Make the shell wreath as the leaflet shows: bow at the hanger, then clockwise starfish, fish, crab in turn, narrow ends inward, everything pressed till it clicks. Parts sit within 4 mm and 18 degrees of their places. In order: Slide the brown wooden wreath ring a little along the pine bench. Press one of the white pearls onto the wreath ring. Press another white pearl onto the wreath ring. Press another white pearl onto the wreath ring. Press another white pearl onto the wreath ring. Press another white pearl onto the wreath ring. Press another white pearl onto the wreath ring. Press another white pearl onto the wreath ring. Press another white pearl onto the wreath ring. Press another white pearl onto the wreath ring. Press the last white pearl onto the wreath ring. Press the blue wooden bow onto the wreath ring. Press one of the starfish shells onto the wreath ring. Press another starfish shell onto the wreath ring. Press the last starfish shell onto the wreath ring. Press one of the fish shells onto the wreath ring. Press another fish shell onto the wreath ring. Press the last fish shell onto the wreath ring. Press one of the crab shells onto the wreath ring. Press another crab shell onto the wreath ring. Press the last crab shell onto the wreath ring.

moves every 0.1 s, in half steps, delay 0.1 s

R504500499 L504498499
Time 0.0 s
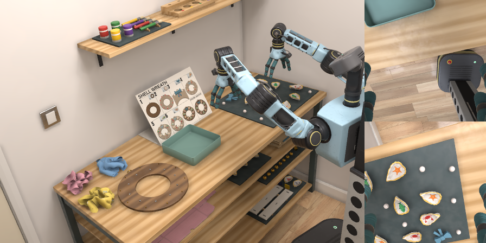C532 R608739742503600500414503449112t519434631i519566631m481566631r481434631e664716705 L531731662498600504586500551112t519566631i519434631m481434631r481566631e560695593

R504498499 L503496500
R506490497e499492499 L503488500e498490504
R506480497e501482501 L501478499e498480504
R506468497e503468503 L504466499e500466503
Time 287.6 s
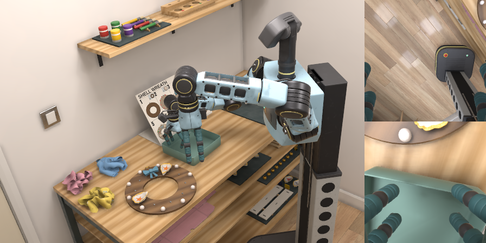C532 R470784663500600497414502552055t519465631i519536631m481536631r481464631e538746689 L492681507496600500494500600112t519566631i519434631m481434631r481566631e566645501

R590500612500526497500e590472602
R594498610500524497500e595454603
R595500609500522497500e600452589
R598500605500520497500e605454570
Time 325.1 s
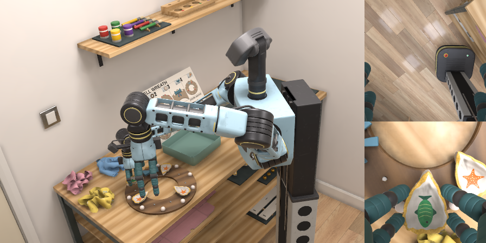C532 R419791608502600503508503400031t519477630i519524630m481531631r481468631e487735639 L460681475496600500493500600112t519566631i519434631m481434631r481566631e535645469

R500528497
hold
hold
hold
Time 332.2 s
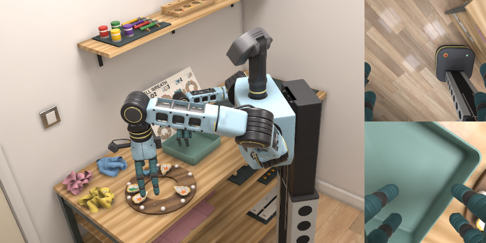C532 R483785673501600501476501403055t519464631i519535631m481536631r481464631e559732685 L460681475496600500493500600112t519566631i519434631m481434631r481566631e534645469

R599500600503514497500e595504456
R600502599504514498500
R601502597504514498500
R601500594504516498500e566500453
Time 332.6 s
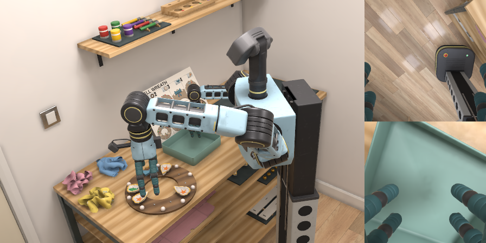C532 R499785690502600501469502405055t519464631i519535631m481536631r481464631e575732678 L460681475496600500493500600112t519566631i519434631m481434631r481566631e534645469

R601498594501516498500e553508450
R602500593501514498500e544506455
R603500596501514498500e531508461
R604502597501514498500e522510469
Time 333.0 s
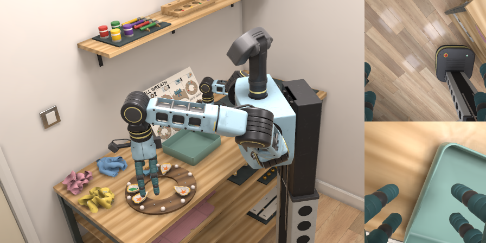C532 R514784704502600501462502408055t519464631i519535631m481536631r481464631e582733671 L460681475496600500493500600112t519566631i519434631m481434631r481566631e534645469

R606502595501514498500e518504478
R607504594501514498500
R607502594501514498500e507496495
R607500594501514498500e497502500
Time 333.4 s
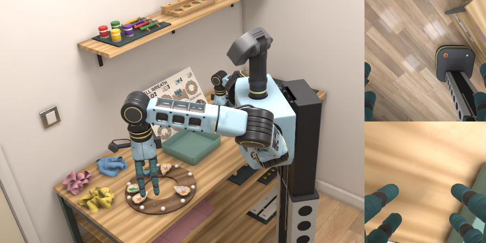C532 R531785720502600501455502411055t519464631i519535631m481536631r481464631e585733667 L460681475496600500493500600112t519566631i519434631m481434631r481566631e534645469

R607500594501514498500e492498509
R605500592503514500500
R602502593503514500500
R598504589504514498500e476490532
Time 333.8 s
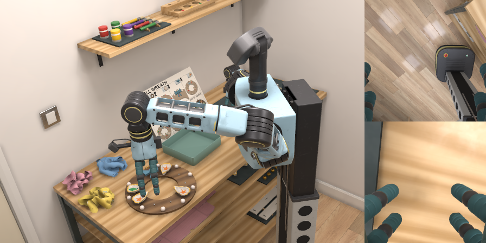C532 R551785738502600500447501415055t519464631i519535631m481536631r481464631e584731670 L460681475496600500493500600112t519566631i519434631m481434631r481566631e534645469

R585510573503514497500e472494531
R567518557503512497500
R543516532
hold
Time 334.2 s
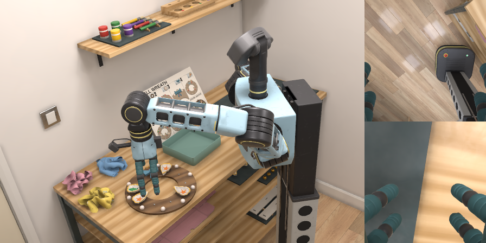C532 R564787750503600500441502419055t519464631i519535631m481536631r481464631e579730676 L461681475496600500493500600112t519566631i519434631m481434631r481566631e534645469

hold
hold
hold
hold
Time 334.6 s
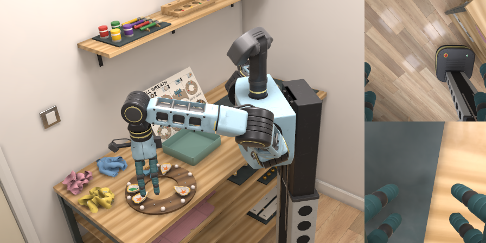C532 R566788751503600501440503420055t519464631i519535631m481536631r481464631e580730676 L461681475496600500493500600112t519566631i519434631m481434631r481566631e534645469

hold
hold
hold
R500500497
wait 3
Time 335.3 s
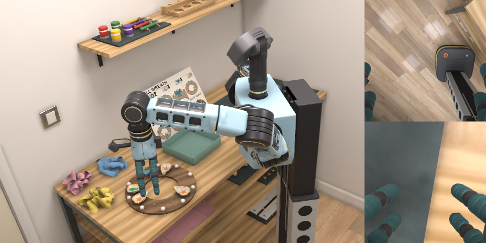C532 R566788751503600501440503420055t519464631i519535631m481536631r481464631e580730676 L461681475496600500493500600112t519566631i519434631m481434631r481566631e534645469

B499499500
B494495500
B485488500
R505502504499500502500 B475480500
B465472500
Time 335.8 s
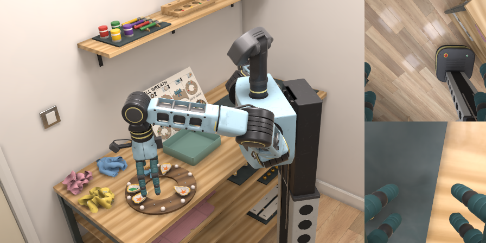C532 R568787754504600502440504420055t519464631i519535631m481536631r481464631e585730681 L463682477496600500493499600112t519566631i519434631m481434631r481566631e540645474

B458465500
B453461500
B451459501
R498498499 B451460501
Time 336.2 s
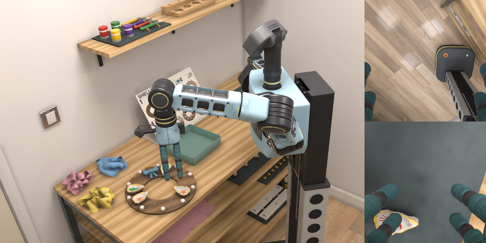C532 R586788771503600501440502420055t519464631i519535631m481536631r481464631e602730698 L481681495496600500493500600112t519566631i519434631m481434631r481566631e557645492

B454463500
B460468500
R499496494 B469474500
B478482500
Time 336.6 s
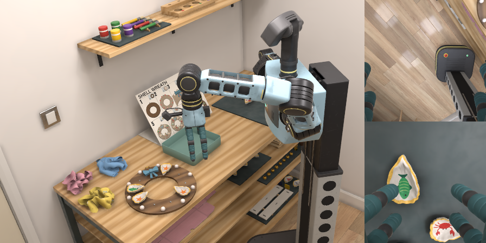C532 R601788787503600500440502420055t519464631i519535631m481536631r481464631e615730710 L497681511496600500493500600112t519566631i519434631m481434631r481566631e570645504

B489491500
hold
hold
hold
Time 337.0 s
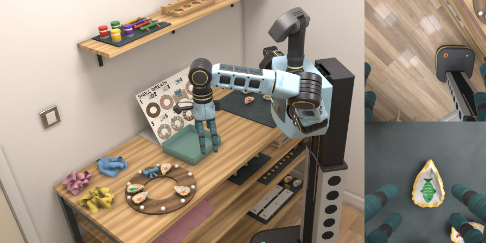C532 R606788792503600501440502420055t519464631i519535631m481536631r481464631e620730716 L502681515496600500493500600112t519566631i519434631m481434631r481566631e575645509

hold
hold
hold
hold
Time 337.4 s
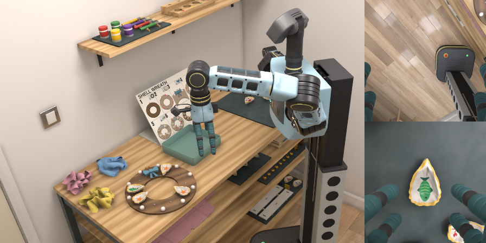C532 R606788791503600501440502420055t519464631i519535631m481536631r481464631e620730716 L502681515496600500493500600112t519566631i519434631m481434631r481566631e575645509

hold
R498518496t500498500i500503500m500502500r500498500
R501540496t500497500i500504500m500503500r500497500
R501558496
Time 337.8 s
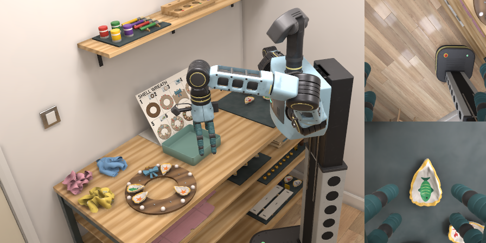C532 R606789791503600501440502420057t519464631i519536631m481536631r481464631e619731716 L501681515496600500493500600112t519566631i519434631m481434631r481566631e575645509

R501562496502502501500
R500554497
R503542497r500499500
R501528498
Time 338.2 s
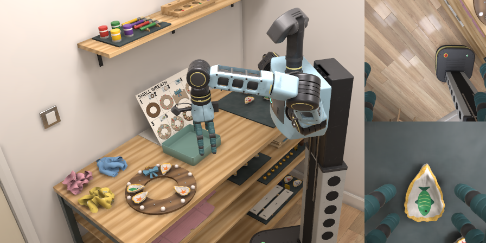C532 R606799791502600501440502420061t519462631i519539631m481538631r481462631e617734715 L501681515496600500493500600112t519566631i519434631m481434631r481566631e575645509

R501518498
hold
hold
hold
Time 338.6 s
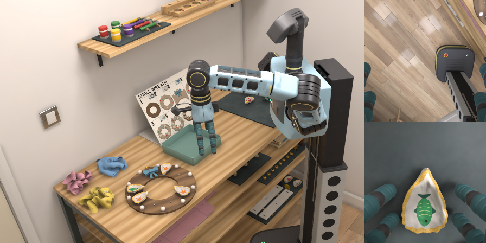C532 R606803791502600501440502420061t519462631i519539631m481539631r481461631e616734715 L501681515496600500493500600112t519566631i519434631m481434631r481566631e575645509

hold
Rt500512500i500488500m500488500r500512500
hold
Rt500512500i500488500m500488500r500512500
Rt500512500i500488500m500499500r500501500
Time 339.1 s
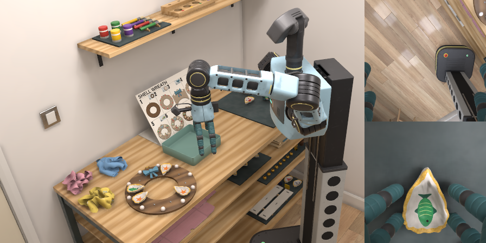C532 R606803791502600501440502420040t519473631i519529631m481532631r481468632e616734715 L501681515496600500493500600112t519566631i519434631m481434631r481566631e575645509

Rt499500500i500498499m500497499r500504499
Rt500501499i500495498m500491498r500509498
Ri500497498
Ri500497499m500492499r500508499
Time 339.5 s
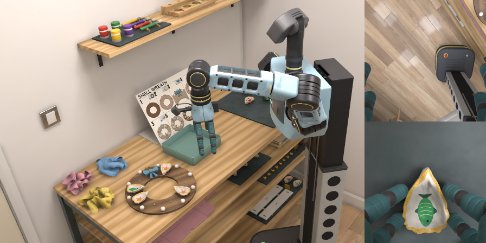C532 R606803791502600501440502420034t519475630i519525630m481532631r481468631e616734715 L501681515496600500493500600112t519566631i519434631m481434631r481566631e575645509

Rt500501500
Rm500491499r500509499
Rt500502499i500496499r500510498
Rt500503499m500490498r500511498
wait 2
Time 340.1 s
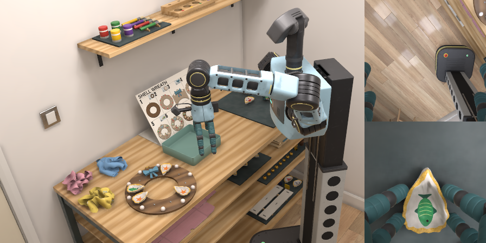C532 R606803791502600501440502420033t519476630i519525630m481531631r481469631e616734715 L501681515496600500493500600112t519566631i519434631m481434631r481566631e575645509

R503478497
R502456494i500496499
R496430486500506500500
R483416476500514500500
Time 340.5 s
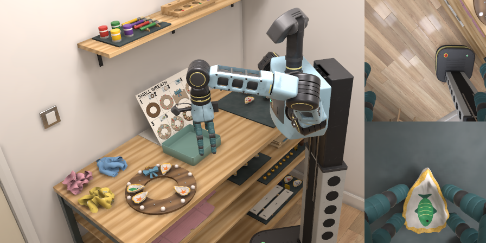C532 R606797790502600501439503421033t519476630i519525630m481531631r481469631e619733714 L501681515496600500493500600112t519566631i519434631m481434631r481566631e575645509

R459418459500522500500
R434430442500528500500
R411450426498530499500
R396468416497530500500
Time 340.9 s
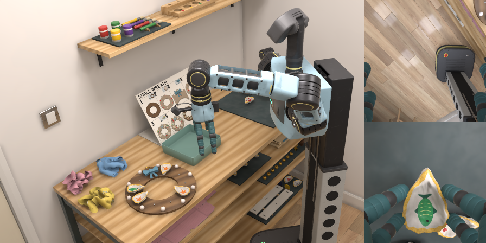C532 R597784781503600502428504431033t519476630i519525630m481531631r481469631e623735709 L502681515496600500493500600112t519566631i519434631m481434631r481566631e575645509

R390482411497530500500
R391492409497532503500
R392496408497532503500e484530482
R395496407497532503500e491514492
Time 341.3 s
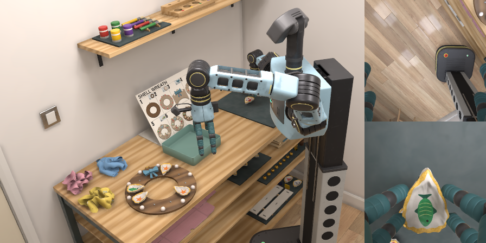C532 R578782766503600502417504445033t519476630i519525630m481531631r481469631e621741705 L501681515496600500493500600112t519566631i519434631m481434631r481566631e575645509

R399496405497530500500e492506501
R402496405497530500500e491500508
R401498402497532503500e486500514
R401500400497532503500e484494523
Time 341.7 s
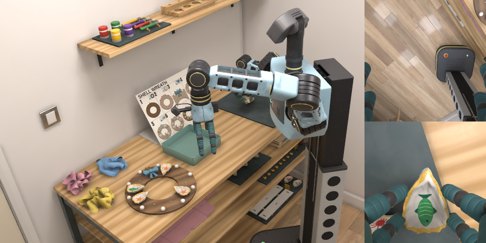C532 R563782752504600501409504459033t519476630i519525630m481531631r481469631e620741705 L501681515496600500493500600112t519566631i519434631m481434631r481566631e575645509

R401500400497532503500e475490534
R401500400497530503500e466490542
R405500398497530503500e457488547
R408502395499530502500e447484553
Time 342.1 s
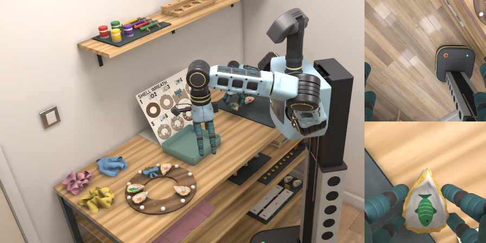C532 R544782732503600500402503478033t519476630i519525630m481531631r481469631e614740712 L501681515496600500493500600112t519566631i519434631m481434631r481566631e575645509

R410502391499532502500i500496500e436482554
R410502391499532502500e419478558
R412498390497532503500e408490547
R413496391497530503500e396488542
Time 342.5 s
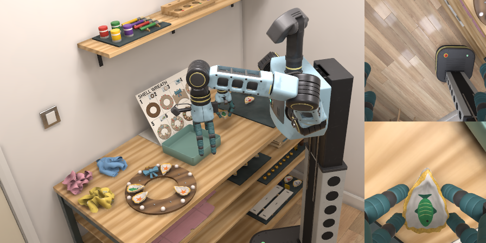C532 R529782713504600500400504497033t519476630i519524631m481531631r481469631e601736721 L501681515496600500493500600112t519566631i519434631m481434631r481566631e575645509

R413496391497530503500e385490533
R415498392497530503500
R416500394497532503500
R417500392496532502500e381522473
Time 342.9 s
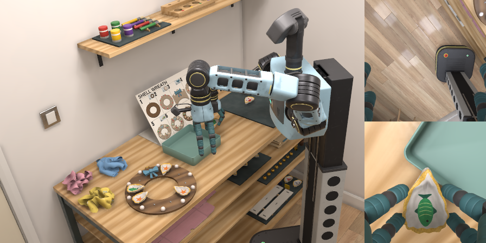C532 R514782694503600500401503514033t519476630i519525631m481531631r481469631e581737725 L501681515496600500493500600112t519566631i519434631m481434631r481566631e575645509

R419500391497532503500e383528457
R417498389499532502500m500490498e383524447
R420498386499532502500e385520438
R420496386499530502500e390516429
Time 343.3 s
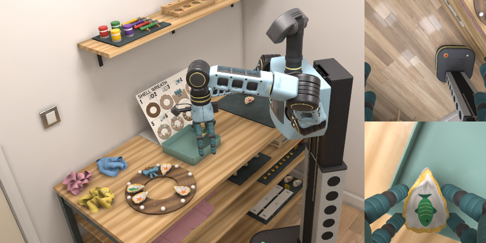C532 R500783675503600499406504533033t519476630i519525631m481531631r481469631e561741716 L501681515496600500493500600112t519566631i519434631m481434631r481566631e576645509

R423496386499530504500e400516417
R424494384499530504500
R425496383500532503500
R423498382499532502500
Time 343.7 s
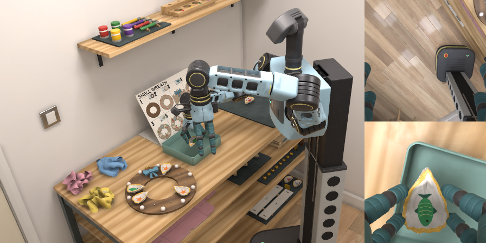C532 R486782655503600498413503549033t519476630i519525631m481531631r481469631e545744700 L501681515496600500493500600112t519566631i519434631m481434631r481566631e576645509

R423506382500532503500
R426514381500530503500
R433530386500530503500
R441542398499530504500t500502500
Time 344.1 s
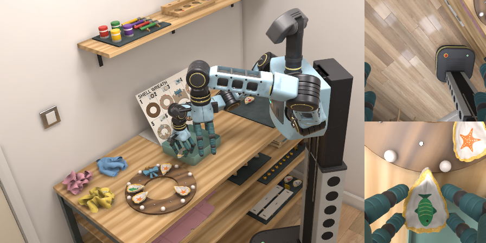C532 R473785635503600498423504564033t519476630i519525631m481531631r481469631e533742680 L501681515496600500493500600112t519566631i519434631m481434631r481566631e576645509

R458552428499528504500i500496499
R476554460501522506500
R491542485
R498526496500506503500
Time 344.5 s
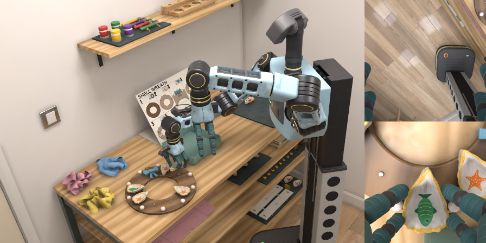C532 R467794625502600498433503574033t519476630i519524631m481531631r481469631e531740669 L501681514496600500493500600112t519566631i519434631m481434631r481566631e576645509

R500512500
Rt499500500i500499499m500493499r500508498
hold
R502498501499500502500i500499500
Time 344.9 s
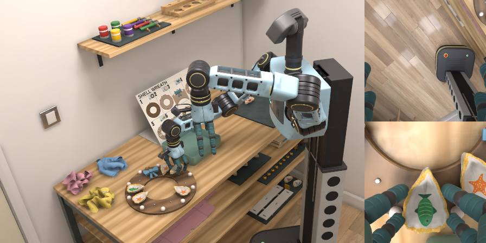C532 R467795625501600498434502575034t519475630i519525631m481531631r481468631e531740668 L501681515496600500493500600112t519566631i519434631m481434631r481566631e576645509

hold
R503498503t500501500i500498500m500492499r500509499
Ri500496499m500490498r500510498
Rt500502500i500495499m500489498r500511498
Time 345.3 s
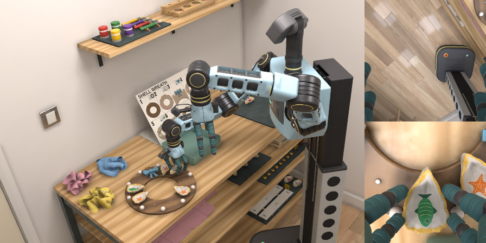C532 R467795625501600497433502575034t518475630i519525631m481531631r481468631e531741669 L501681515496600500493500600112t519566631i519434631m481434631r481566631e576645509

R502502504t500506498i500489497m500483496r500517496
R503506505500502500500t500512496i500482494m500476493r500525493
R504510508500504500500t500507498i500489497m500482496r500519496
R502512507
R503512505
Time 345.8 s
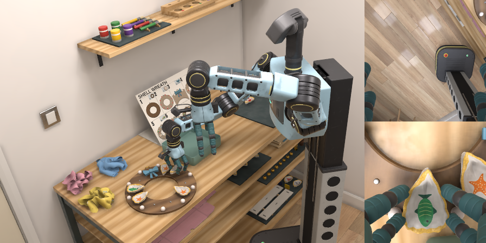C532 R467796625501600498434502575031t519477630i519524630m481531631r481469631e531741669 L501681515496600500493500600112t519566631i519434631m481434631r481566631e576645509

R502512504
R503512503
R502514501
R502514501
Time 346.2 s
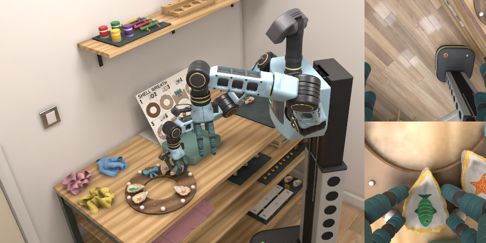C532 R467799626501600498435502576031t519476630i519524630m481531631r481469631e532741668 L501681515496600500493500600112t519566631i519434631m481434631r481566631e576645509

R502512504
R502508504
R503508503
R502508501t500507498i499488496m499480495r499521494
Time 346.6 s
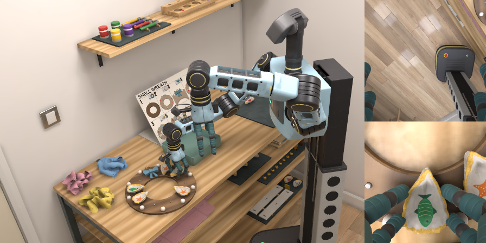C532 R467801626501600498435503576031t519476630i519524630m481531631r481469631e532741668 L501681515496600500493500600112t519566631i519434631m481434631r481566631e576645509

R502508501t500506499i499490497m499482496r499519496
R502510501t500507498i499488496m499480495r499521494
R502498501t500510497i499484495m499476493r499525493
R500498503i499483495m499475493r499526493
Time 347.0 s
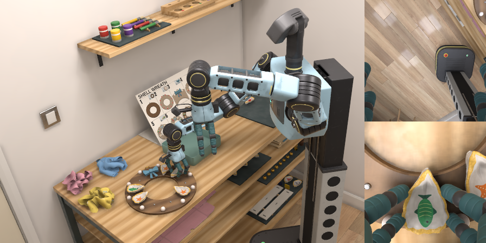C532 R467801626501600498435502576031t519476630i519523630m481531631r481469631e532741668 L502681515496600500493500600112t519566631i519434631m481434631r481566631e576645509

Ri499483495m499475493r499525493
Ri499483495m499475493r499525493
Ri499484495m499476493r499525493
Ri499484495m499476493r499525493
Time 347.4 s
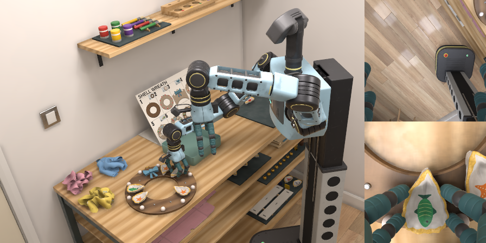C532 R467801626501600498435502576030t519477630i519523630m481530631r481469631e532742668 L501681515496600500493500600112t519566631i519434631m481434631r481566631e576645509

Rt500508498i499487496m499480495r499520495
Rt500503500i500495499m500492499r500508499
R500496503t500499500i500501500m500501500r500499500
Rt500497500i500503500m500503500r500497500
R500492503t500496500i500505500m500505500r500496500
R502474501t500490500i500512500m500508500r500493500
R503452503500502500500i500510501m500505501r500493500
